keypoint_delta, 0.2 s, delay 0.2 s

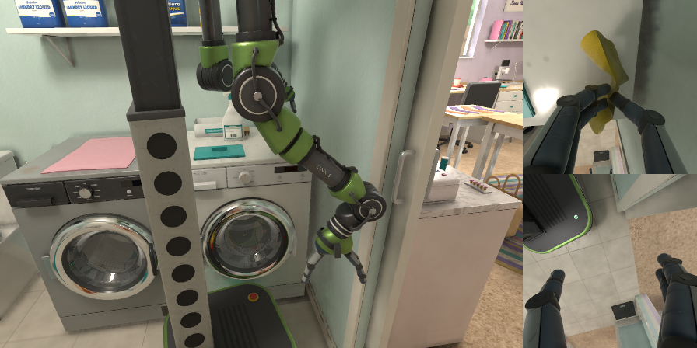R 181 551 564, 8 100 0, 100 -8 -2, 126, tips 0 -75 146, 12 74 147, -12 74 147. L 112 302 1295, 9 99 4, 99 -9 5, 0, tips 0 7 146, 12 -7 148, -12 -6 147. Base. Camera 1282, -1 41 91, 100 2 0

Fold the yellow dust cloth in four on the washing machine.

R500500500i500500500m500500500 L502500500500501501500501501t500490496i500509496m500507497 B500500500
